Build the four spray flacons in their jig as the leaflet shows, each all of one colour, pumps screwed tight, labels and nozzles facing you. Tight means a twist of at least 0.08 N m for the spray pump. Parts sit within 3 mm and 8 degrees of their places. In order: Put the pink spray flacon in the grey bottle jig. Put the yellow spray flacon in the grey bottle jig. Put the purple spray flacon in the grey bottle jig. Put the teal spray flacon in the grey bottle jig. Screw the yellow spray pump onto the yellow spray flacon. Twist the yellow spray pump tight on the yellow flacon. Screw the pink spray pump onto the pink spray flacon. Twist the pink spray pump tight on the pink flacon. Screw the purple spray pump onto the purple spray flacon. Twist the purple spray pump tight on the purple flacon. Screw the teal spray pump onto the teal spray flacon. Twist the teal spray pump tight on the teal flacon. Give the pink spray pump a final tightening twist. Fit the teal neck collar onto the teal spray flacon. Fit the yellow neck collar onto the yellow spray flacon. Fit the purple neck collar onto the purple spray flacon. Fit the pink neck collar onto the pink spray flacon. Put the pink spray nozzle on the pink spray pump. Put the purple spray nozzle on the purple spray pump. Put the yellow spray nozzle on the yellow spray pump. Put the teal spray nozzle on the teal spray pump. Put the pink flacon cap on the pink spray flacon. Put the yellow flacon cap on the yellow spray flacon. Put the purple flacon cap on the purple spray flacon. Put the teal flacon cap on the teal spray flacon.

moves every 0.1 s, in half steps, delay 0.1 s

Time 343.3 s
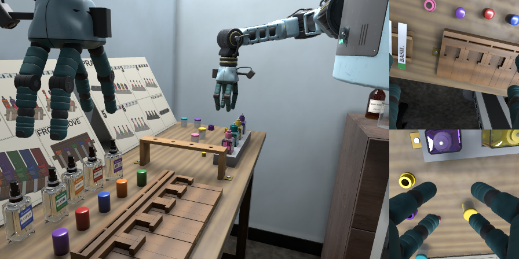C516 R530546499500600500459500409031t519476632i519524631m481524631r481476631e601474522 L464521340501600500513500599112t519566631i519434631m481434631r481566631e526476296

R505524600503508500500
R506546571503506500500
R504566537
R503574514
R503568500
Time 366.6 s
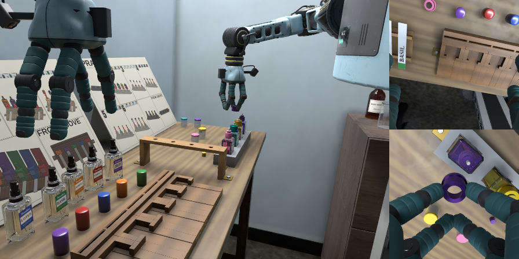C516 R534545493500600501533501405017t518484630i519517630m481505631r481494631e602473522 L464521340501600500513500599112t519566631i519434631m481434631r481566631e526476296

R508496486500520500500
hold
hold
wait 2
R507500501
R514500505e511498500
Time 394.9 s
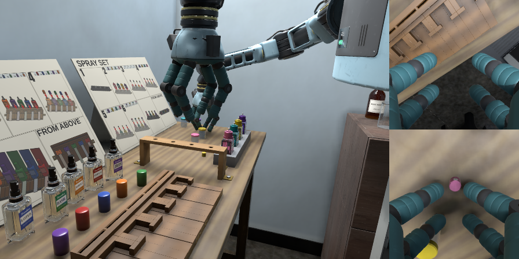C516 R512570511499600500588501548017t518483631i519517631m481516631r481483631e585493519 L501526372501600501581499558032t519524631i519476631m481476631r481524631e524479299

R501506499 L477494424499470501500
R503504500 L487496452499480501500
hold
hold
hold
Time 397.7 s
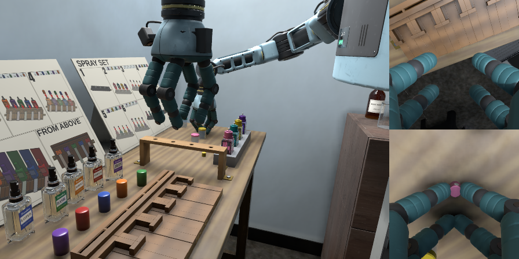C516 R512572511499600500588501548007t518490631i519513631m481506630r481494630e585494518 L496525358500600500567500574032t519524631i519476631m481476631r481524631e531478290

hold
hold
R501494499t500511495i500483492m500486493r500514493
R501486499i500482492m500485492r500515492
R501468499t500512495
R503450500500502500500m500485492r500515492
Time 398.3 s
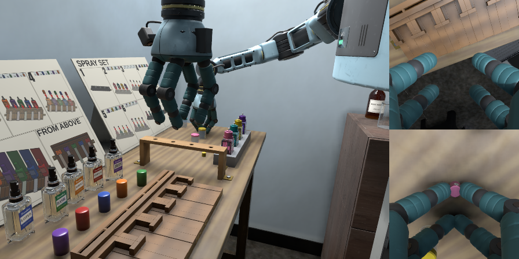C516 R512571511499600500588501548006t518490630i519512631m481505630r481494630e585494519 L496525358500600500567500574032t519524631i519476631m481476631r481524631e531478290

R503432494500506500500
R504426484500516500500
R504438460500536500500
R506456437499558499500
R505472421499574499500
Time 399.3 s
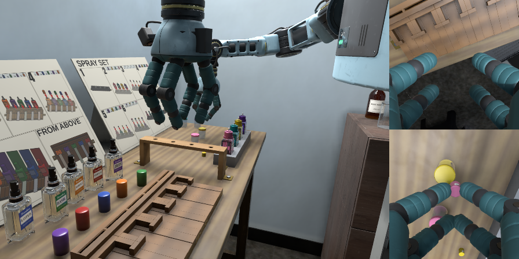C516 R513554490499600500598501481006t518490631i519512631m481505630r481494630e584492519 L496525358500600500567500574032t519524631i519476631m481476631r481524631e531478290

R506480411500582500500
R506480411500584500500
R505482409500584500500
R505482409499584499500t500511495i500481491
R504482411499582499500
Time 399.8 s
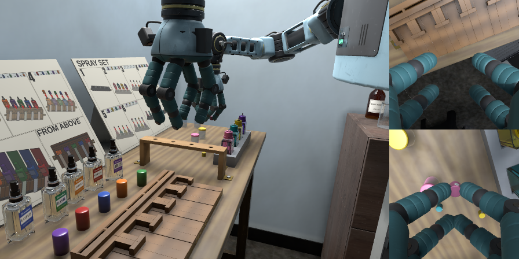C516 R513550472499600501571501429006t518490630i519512631m481505630r481494630e577496516 L496525358500600500567500574032t519524631i519476631m481476631r481524631e531478290

R505480412499582499500
R505478412500582500500
R508476412500582500500
R509478410499582501500
R514482417499578501500
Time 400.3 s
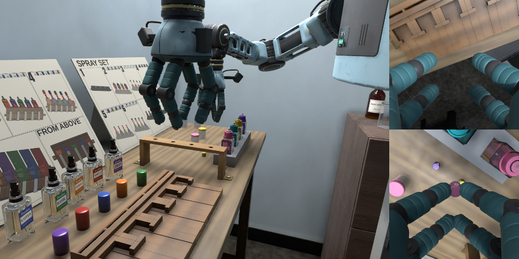C516 R514546454500600501520501402006t518490630i519512631m481505630r481494630e567503509 L496525358500600500567500574032t519524631i519476631m481476631r481524631e531478290

R523492437500560500500
R532504459500536500500
R533512482
R528512493
R518508498499502499500
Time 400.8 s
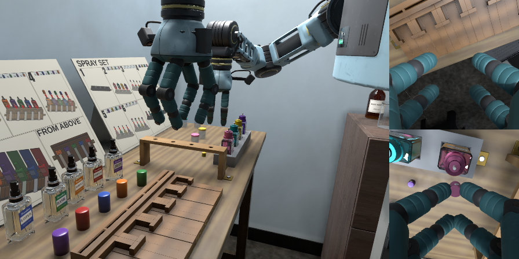C516 R518546443500600501487501401006t518490630i519512631m481505630r481494630e562508503 L496525358500600500568500574032t519524631i519476631m481476631r481524631e531478290

hold
hold
hold
R506500500500498500500
R508500500500496500500
R511502500
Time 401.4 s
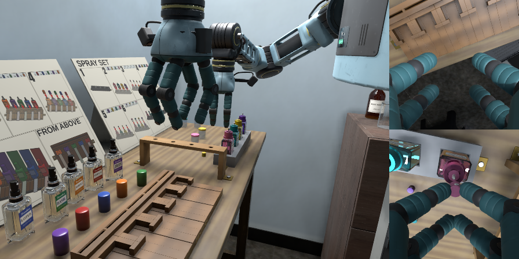C516 R520547443501600501487501401006t518490630i519512631m481505630r481494630e563509503 L496525358500600500567500574032t519524631i519476631m481476631r481524631e531478290

R513502498500494500500
R510502498
hold
hold
hold
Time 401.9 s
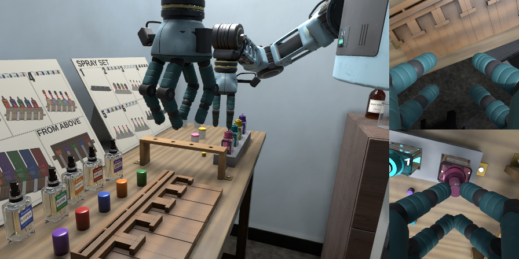C516 R522547442501600501490501400006t518490630i519512631m481505630r481494630e564509504 L496525358500600500567500574032t519524631i519476631m481476631r481524631e531478290

R501502501
hold
R501504501
R501506501
R501508501
hold
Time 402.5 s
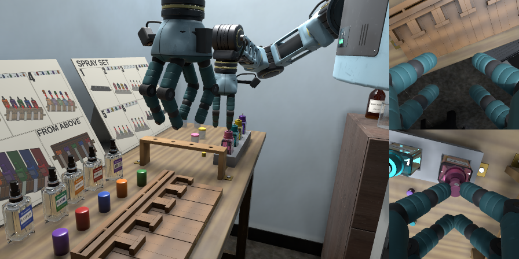C516 R521548443501600501490501400006t518490630i519512631m481505630r481494630e564509504 L496525358500600500567500574032t519524631i519476631m481476631r481524631e531478290

hold
R501504501t500510496
hold
hold
R503504500
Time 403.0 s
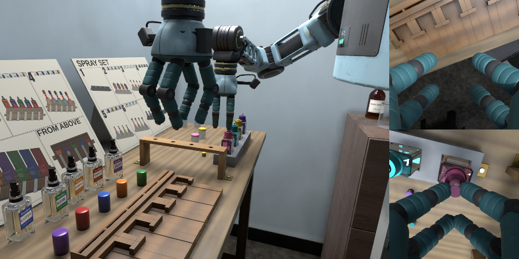C516 R521548443501600501490501400006t518490630i519512631m481505630r481494630e564509504 L496525358500600500567500574032t519524631i519476631m481476631r481524631e531478290

hold
R504506501
hold
hold
R501506501
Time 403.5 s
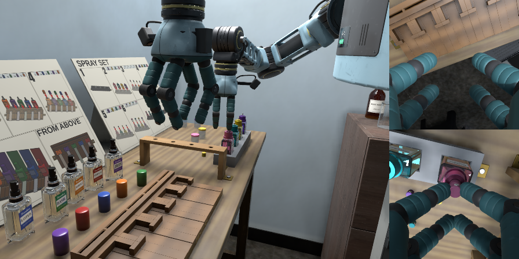C516 R522549443501600500490501400006t518490630i519512631m481505630r481494630e565509504 L496525358500600500568500574032t519524631i519476631m481476631r481524631e531478290

hold
hold
hold
hold
Rt500512495i501477489m500482490r500518490
R501506501t500513494i501477488m500481489r500519489
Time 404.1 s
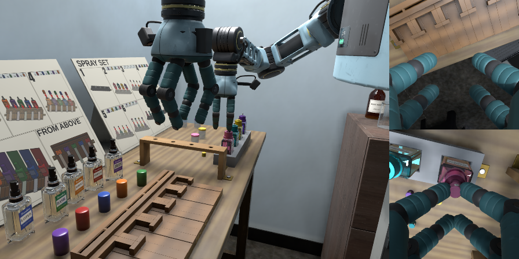C516 R522549443501600500490501400006t518490630i519512631m481505630r481494630e565509504 L496525358500600500567500574032t519524631i519476631m481476631r481524631e531478290

R501508501
R501510501
R503510500
R503510500
hold
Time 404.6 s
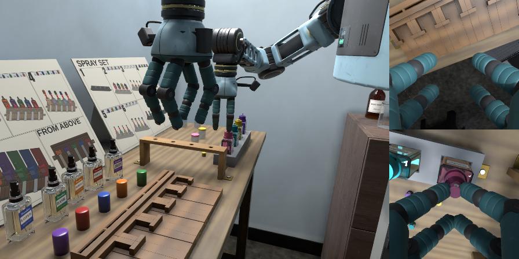C516 R522550443501600501490501400005t518490630i519512631m481505630r481495630e565509504 L496525358500600500567500574032t519524631i519476631m481476631r481524631e531478290

hold
hold
R501508501
R501510501
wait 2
R501506501
R501502501t500512495i501479489m500483490r500518490
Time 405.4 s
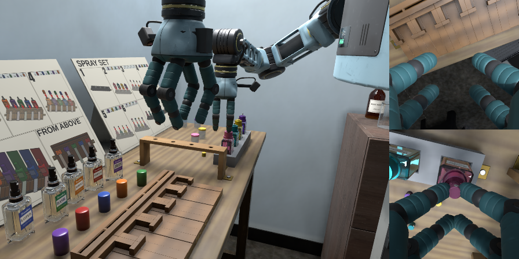C516 R522550443501600501490501400005t518490630i519512630m481505630r481495630e565509504 L496525358500600500567500574032t519524631i519476631m481476631r481524631e531478290

R501500501i501480490m500483491r500517491
R503498503i501480490m500484491
R503494500t500511496i501480491m500484492r500516492
R503492500i501481491
hold
hold
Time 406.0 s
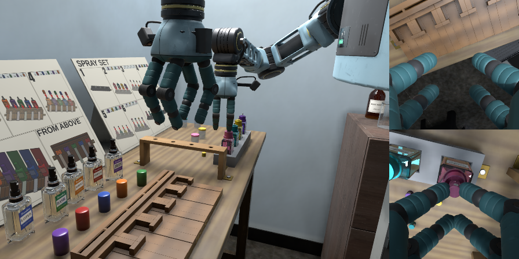C516 R522549443501600501490501400006t518489631i519512630m481505630r481494630e565509504 L496525358500600500567500574032t519524631i519476631m481476631r481524631e531478290

hold
hold
R501502501i501482491m500485492r500515492
R501504501i501482491
Ri501482491
Ri501482491
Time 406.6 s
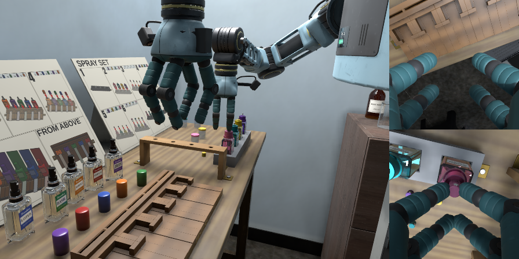C516 R522549443501600501490501400006t518489631i519512630m481505630r481494630e565509504 L496525358500600500567500574032t519524631i519476631m481476631r481524631e531478290

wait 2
Rt500506497i500491496m500492496r500508496
Rt500499500i500499500m500499500r500500501
Rt500498500i500502500m500502500r500498500
Rt500496500i500504500m500504500r500496500
Rt500492500i500508500m500511500r500490500
Rt500493500i500509500m500511500r500490500
Rt500496500i500505500
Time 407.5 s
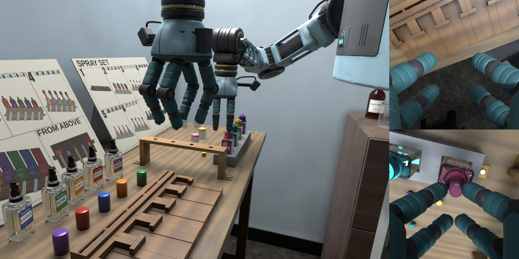C516 R522550443501600501490501400015t518485631i519516631m481510630r481490631e565509504 L496525358500600500567500574032t519524631i519476631m481476631r481524631e531478290

Ri500499500r500496500
Ri500498500r500498500
hold
Rr500499500
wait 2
R501488499
R500478503500502500500
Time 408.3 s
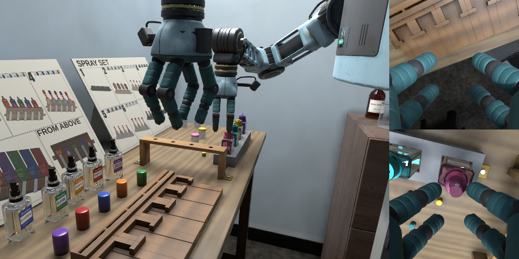C516 R522550443501600501490501400022t518481631i519519631m481518631r481481631e565509504 L496525358500600500567500574032t519524631i519476631m481476631r481524631e531478290

R491470522499512501500
R479470546500522500500
R466480575500534500500
R458492595500542500500
R456508604501546501500
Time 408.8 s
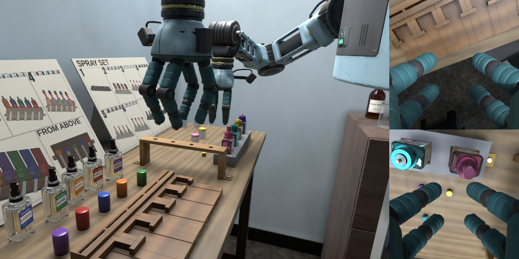C516 R519545449501600500480500402022t518481631i519519631m481518631r481481631e566506506 L496525358500600500567500574032t519524631i519476631m481476631r481524631e531478290

R461522598501544501500
R473542568501530501500
R484560537
R496574513501506501500
R501576501e507516495
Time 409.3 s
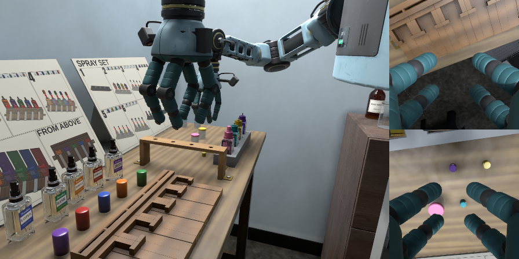C516 R512550465501600500456500410022t518481631i519519631m481518631r481481631e572504511 L496525358500600500567500574032t519524631i519476631m481476631r481524631e531478290

R503568497
R503554497
R503534497
hold
hold
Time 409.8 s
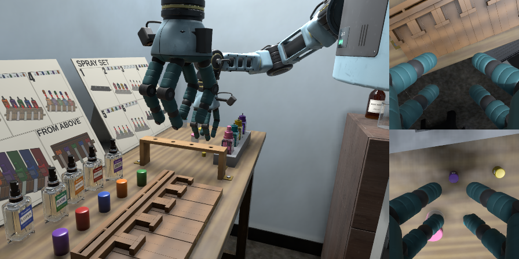C516 R511564466501600501455501411022t518481631i519519631m481518631r481481631e574507510 L496525358500600500567500574032t519524631i519476631m481476631r481524631e531478290

hold
hold
R501506501t500502500i500498500m500498500r500503500
R501514501t500506499i500492498m500492498r500508498
R501522501t500502499i500497499m500498499r500503499
R501526501t500506498i500491497m500492497r500509497
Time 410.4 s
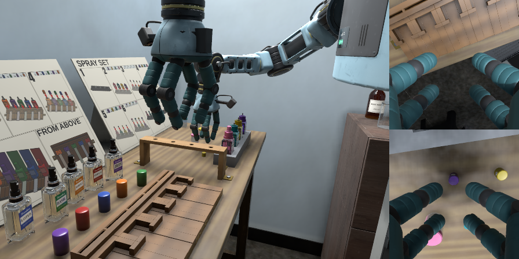C516 R511565466500600501455501411018t518483631i519517631m481516630r481484631e574507510 L496525358500600500568500574032t519524631i519476631m481476631r481524631e531478290

R501526501t500498500i500502501m500503501r500497501
R501524501t500498501m500503502
R500520500
R500514500
hold
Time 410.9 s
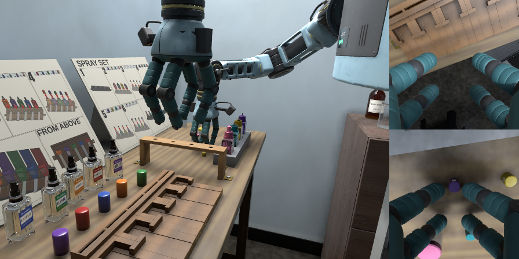C516 R511570466500600501455501411016t518483631i519516630m481516631r481484631e574509509 L496525358500600500568500574032t519524631i519476631m481476631r481524631e531478290

R501504501
hold
R503500500
hold
hold
R503500497
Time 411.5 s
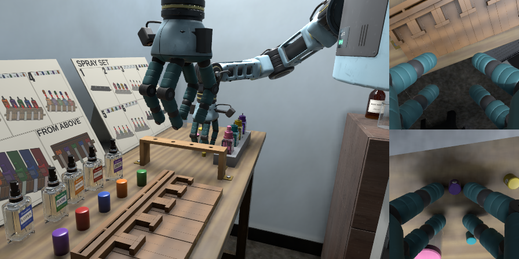C516 R511572466500600501455501411017t518483631i519517631m481517631r481483631e574509509 L496525358500600500567500574032t519524631i519476631m481476631r481524631e531478290

hold
R504500498
R504500498
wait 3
Rt500504500i500496500m500495500r500504500
hold
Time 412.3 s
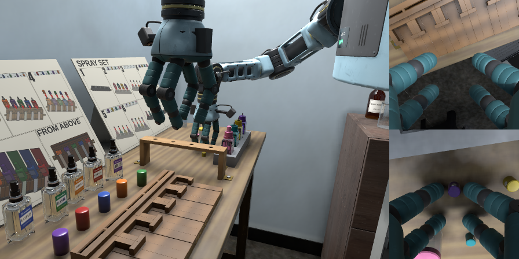C516 R512572466500600501455501411017t518483631i519517631m481517631r481483631e574509509 L496525358500600500567500574032t519524631i519476631m481476631r481524631e531478290

Rt500505500i500496500m500495500r500504500
Rt500505500i500496500m500495500r500504500
Rt500505500i500496500m500495500r500504500
Rt500499500i500501500m500495500r500504500
Rm500495500r500504500
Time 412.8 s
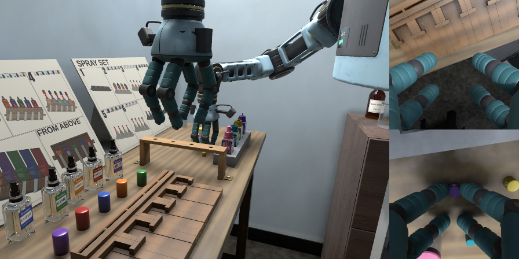C516 R512572466500600501455501411008t518489631i519513631m481510631r481489631e574509509 L496525358500600500567500574032t519524631i519476631m481476631r481524631e531478290

Rm500496500r500504500
Rr500504500
Rt500502499i500497499m500498499r500501499
Rt500505498i500492497m500493496r500506497
Rt500505500i500495500m500498500r500504500
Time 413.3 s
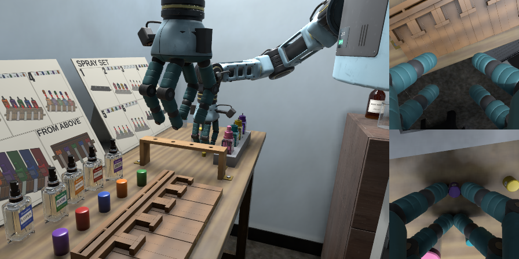C516 R511572466500600501455501411011t518487631i519514631m481506632r481492631e574509509 L496525358500600500567500574032t519524631i519476631m481476631r481524631e531478290

Rt500501500i500498500m500496499r500504499
Rt500504498i500493497m500491496r500508496
Ri500492496
Rt500506498i500491496m500489495r500510496
hold
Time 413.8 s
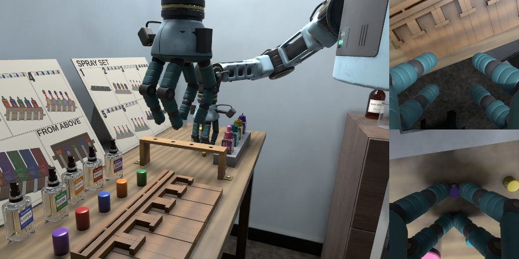C516 R512572466500600501455501411007t518489630i519512631m481505631r481493631e574509509 L496525358500600500567500574032t519524631i519476631m481476631r481524631e531478290

hold
R501494499t500507497i500489496m500487494r500513494
R503488500t500508497i500488496
R501472501i500488495m500486493r500514493
R503454503t500508497i500487495
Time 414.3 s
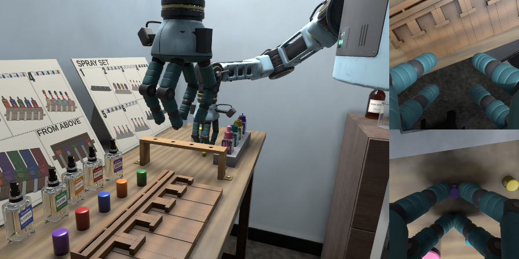C516 R511571466500600501455501411006t518489631i519512631m481505631r481493631e574509509 L496525358500600500567500574032t519524631i519476631m481476631r481524631e531478290

R504436504m500485493
R510426510500498500500i500486494m500485492r500515493
R525430532500496500500t500509497m500484492
R545438558499492499500
R558446578499490499500t500509496
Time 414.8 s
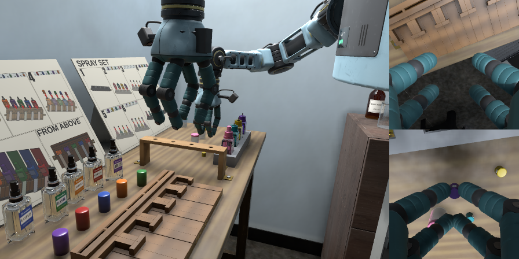C516 R513559467500600501456500410006t518490631i519512631m481504631r481493631e576505512 L496525358500600500567500574032t519524631i519476631m481476631r481524631e531478290

R566450591500488497500
R566452596501488499500
R566452596501488499500
R566456591501488499500
R564462578500488500500
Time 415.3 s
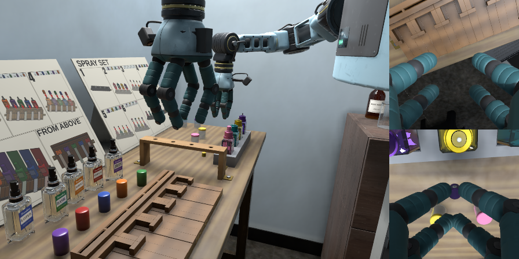C516 R525549485500600501463500407005t518490630i519512631m481504631r481493631e593486521 L496525358500600500567500574032t519524631i519476631m481476631r481524631e531478290

R557480553
R548498525
R535510503500498497500
R525512496
R515508495
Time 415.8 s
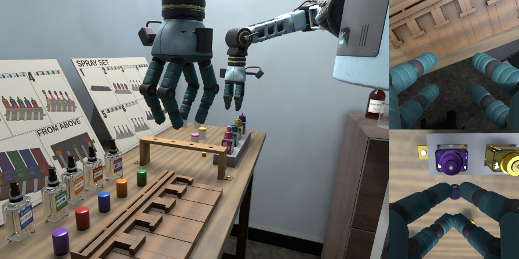C516 R536546495500600501468500405005t518490630i519512631m481504631r481493631e605468521 L496525358500600500567500574032t519524631i519476631m481476631r481524631e531478290

hold
hold
hold
hold
R507500498
R510500498
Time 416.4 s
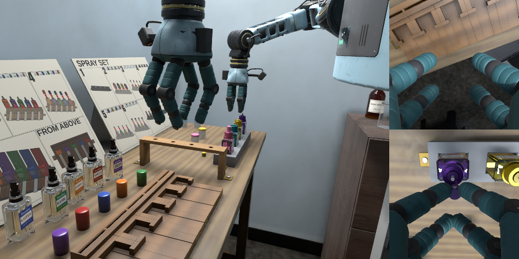C516 R538547495501600500468501405005t518490630i519512631m481504631r481493631e605467521 L496525358500600500568500574032t519524631i519476631m481476631r481524631e531478290

R514500497
R514500497
R511500497
hold
hold
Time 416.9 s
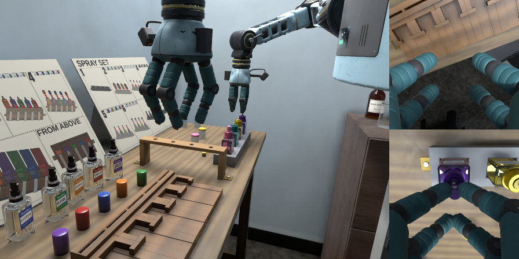C516 R540547494501600501468501405005t518490630i519512631m481504631r481493631e606465521 L496525358500600500567500574032t519524631i519476631m481476631r481524631e531478290

hold
R501502499t500507497i500485493r500516492
hold
R501504499
R503504500
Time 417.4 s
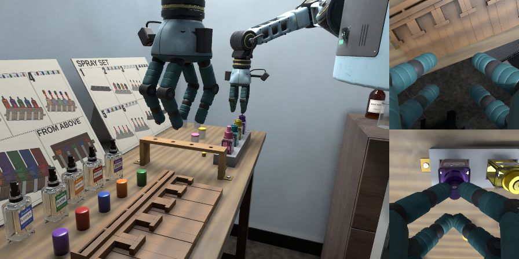C516 R540547494501600500468501405005t518490630i519511631m481504631r481493631e606465521 L496525358500600500567500574032t519524631i519476631m481476631r481524631e531478290

R503506500
R503506500
hold
R500504500
hold
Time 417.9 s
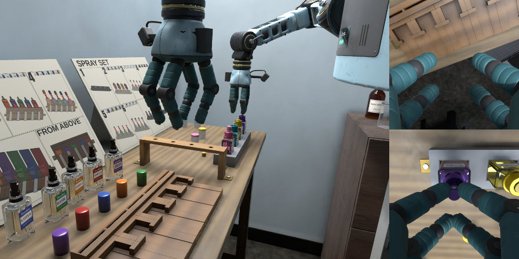C516 R540548494501600500468501405005t518490630i519511630m481504631r481493631e606465521 L496525358500600500567500574032t519524631i519476631m481476631r481524631e531478290

hold
hold
hold
R500504500
hold
